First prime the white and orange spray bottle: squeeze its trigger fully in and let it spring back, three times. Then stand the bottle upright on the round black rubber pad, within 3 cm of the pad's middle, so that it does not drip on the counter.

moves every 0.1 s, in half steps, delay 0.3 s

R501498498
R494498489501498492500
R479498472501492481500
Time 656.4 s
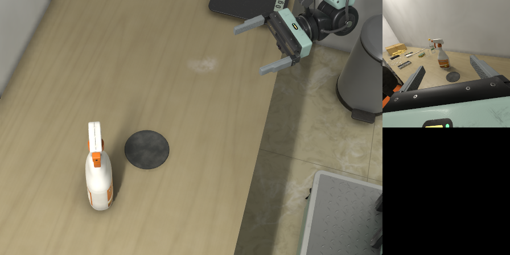C558 R555769470411507455455498589110e601684523

R464500451502486468500
R452500437505482457500
R442500424508482449500
R434496414511482446500
R429496410515486448500
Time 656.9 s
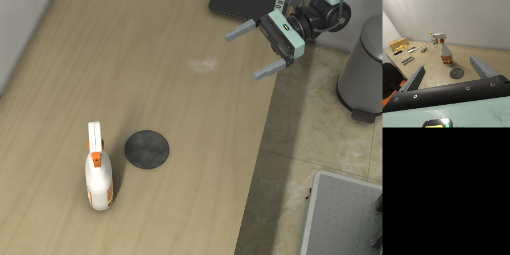C558 R548770462418524448448506585110e603673514

R424494411517492453500
R420492411520500463500
R417490412521510474500
R421490418520518482500
R426490427518522492500
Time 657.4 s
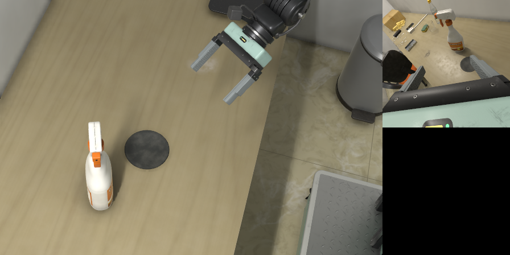C558 R529769441440559446446519582110e605662496

R431492437518526499500
R434494445516528504500
R439494453515530506500
R440496462512530507500
R436496465511530509500
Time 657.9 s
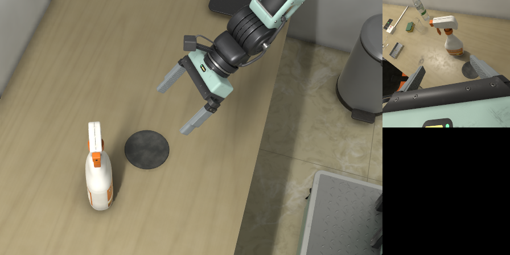C558 R511767424437570467463510592110e601663465

R432500472511530511500
R439502479509522510500
R453504489
R471504501
R488504502501502503500
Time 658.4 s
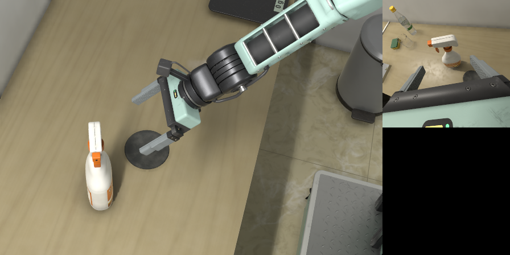C558 R496767416428568487483502599110e603670438

R497500501
hold
hold
hold
hold
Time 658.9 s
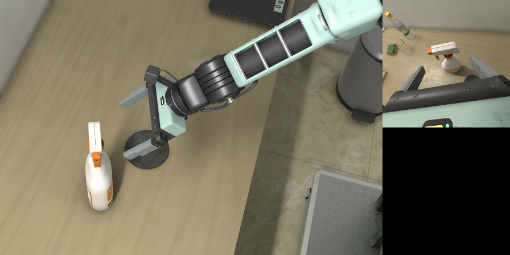C558 R491768415426567490487500599110e601676431

hold
R504498502
hold
R504496502
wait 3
R486516498
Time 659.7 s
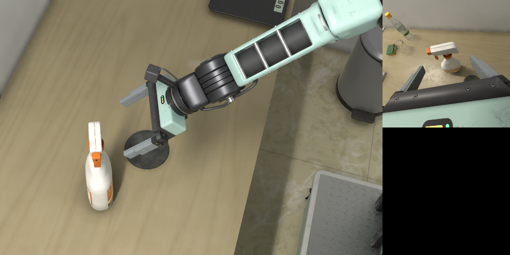C558 R491768415426567490487500599110e601676431

R468536498500498500500
R451556497
R443560496500498500500
R442560494500498500500
R445552492
R456538493
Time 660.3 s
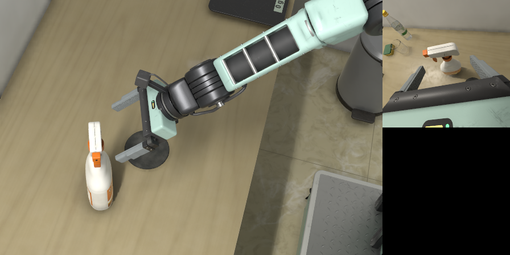C558 R484776415427567490486500599110e593686432

R470526494e472542521
R484514496e482524517
R492506499e488514513
Re496506505
hold
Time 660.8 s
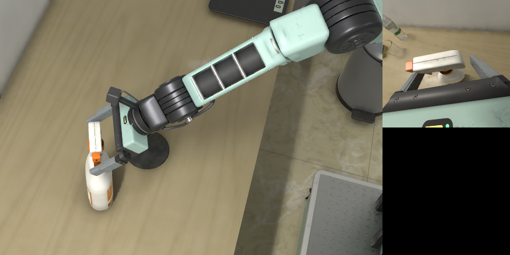C558 R473786414427567489485500599110e585699436

hold
hold
hold
hold
hold
R501496498
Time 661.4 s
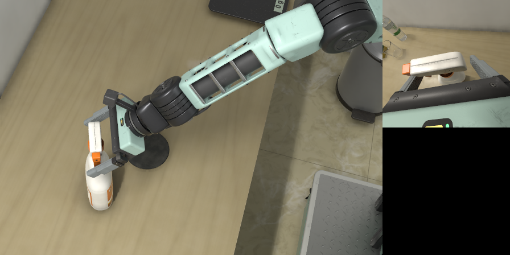C558 R472787414427567489485500599110e584700437

hold
hold
R503498499
hold
R503498499500500500460
R503498499500500500460
R502498501500500500460
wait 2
R503496499500500500470
hold
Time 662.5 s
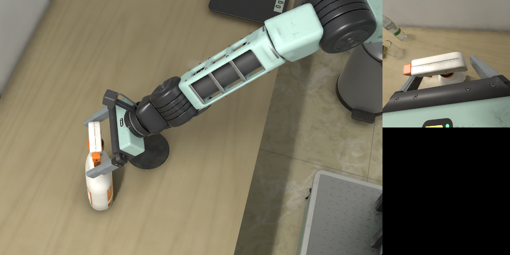C558 R472787413427567489485500599095e584700437

hold
R503498499500500500532
hold
hold
hold
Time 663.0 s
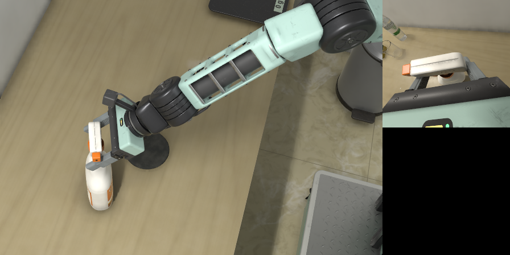C558 R472787413427567490485499599077e584700437

hold
hold
R502496501500500500460
R503496499499500502460
R503496499499500502460
R503498499500500500460
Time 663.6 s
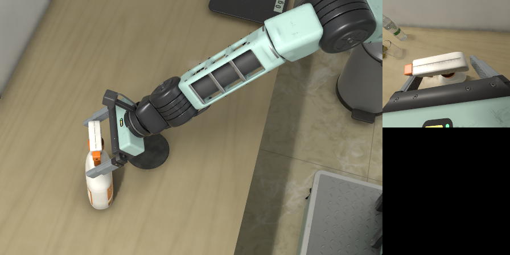C558 R472787413427567489485500599110e584700437

R503498499498500499484
hold
R503496499500500500532
hold
R503496499498500499500
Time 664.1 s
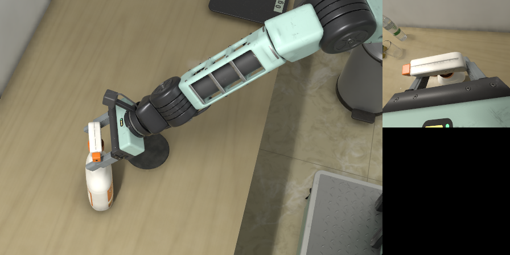C558 R472787413427567489485500599077e584700437

hold
hold
hold
hold
R502498501500500500460
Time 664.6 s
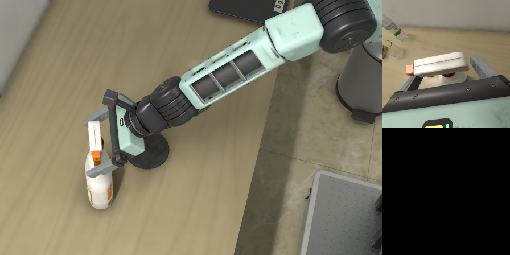C558 R472787413427567489485500599110e584700437

R502498501500500500460
R502498501500500500460
R503498499
hold
R503498499500500500483
R503496499499500502532
hold
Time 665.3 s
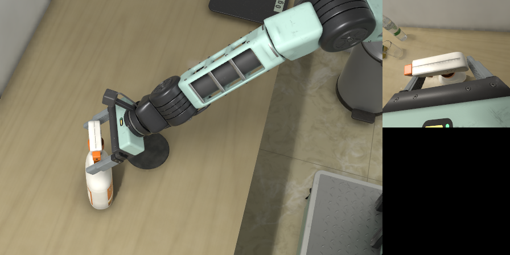C558 R472787413427567489485500599078e584700438

hold
R503498499500500500500
hold
R502498501
R504496500
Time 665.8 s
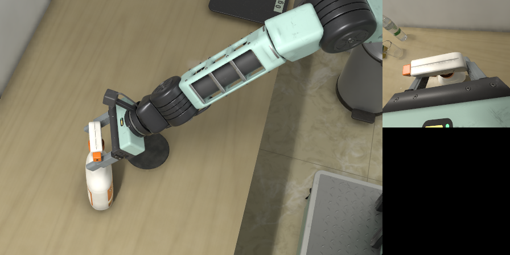C558 R472787413427567489485500599107e584700437

R518492499
R534488497
R541484500
R537486504
R528490505
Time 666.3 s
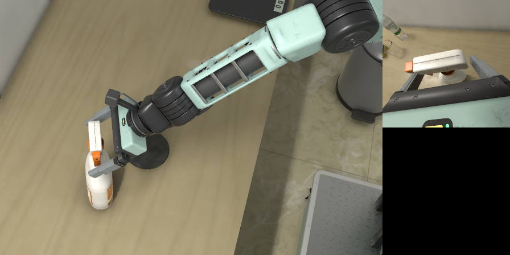C558 R475786413427567489485500599110e586697434

R521494502
R513494501
hold
hold
hold
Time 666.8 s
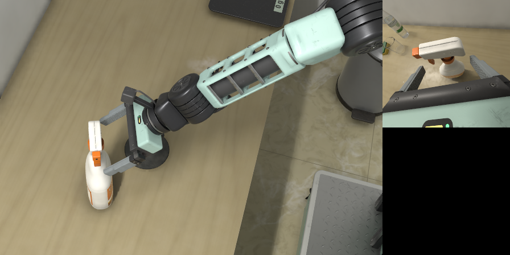C558 R481784414427567489485500599110e591693429

R503498499500500500460
R503498499500500500460
R502498501500500500460
R502498501500500500460
R502498501500500500472
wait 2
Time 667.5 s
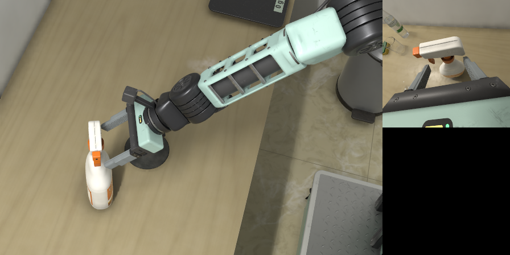C558 R481784414427567489485500599070e591692429

hold
hold
hold
R497502501
R487510505
R475520507
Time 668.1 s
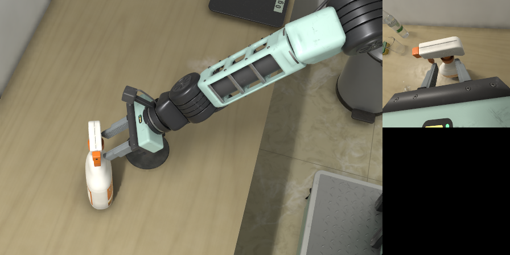C558 R481784414427567489485500599041e591692430

R469526502
R471526497
R476522495
R484514498
hold
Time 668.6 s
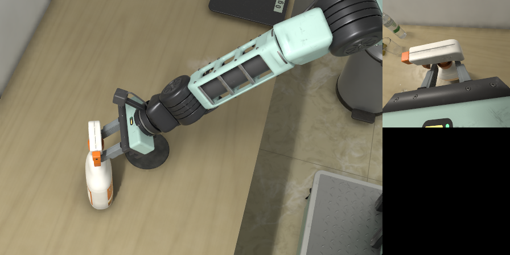C558 R475789414427567489485500599041e586699434

hold
hold
R503496499500500500478
hold
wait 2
R503498499
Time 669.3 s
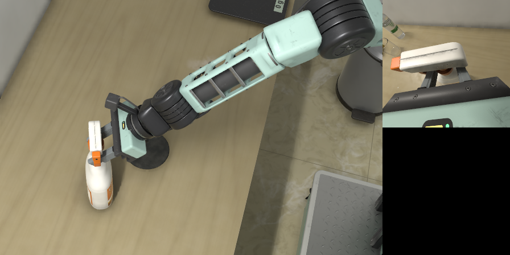C558 R473791414427567489485500599041e584702435

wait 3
R502492501
R502482501
R504468502
R506450502
R510446508
